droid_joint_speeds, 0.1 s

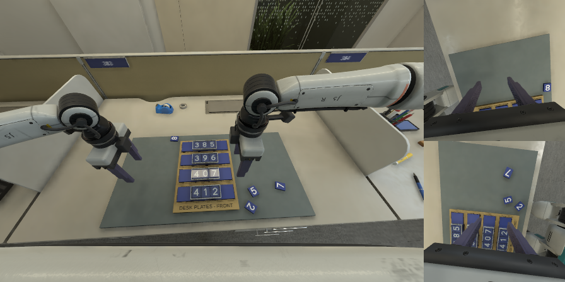R joints 96 31 -101 115 -88 81 -7, 381 -92 157, 0 0 -100, -100 -1 0, 75. L joints 79 66 -90 121 -98 84 -34, 377 279 119, 0 0 -100, 100 0 0, 75. Torso joints 363. Base. Head 0 52. Camera 145 0 575, 61 0 -79, 0 -100 0

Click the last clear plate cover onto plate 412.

done
